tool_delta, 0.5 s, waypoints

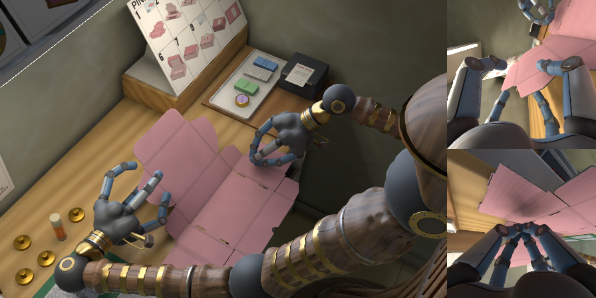R 136 1139 929, -66 75 -6, -46 -46 -76, 0, tips 0 -7 179, 10 2 181, -1 10 181, -11 1 179. L -147 1067 779, 50 -3 86, 74 52 -42, 90, tips 0 55 179, 54 0 179, 0 -55 179, -54 0 179. Base. Camera 1983, 3 77 64, 100 -4 0

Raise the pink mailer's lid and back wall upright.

R490446492498512489500t500525483i463498472m501463472r534499475 L500500500500500500501t500500500i499500500m500500500r500500500 B500500500
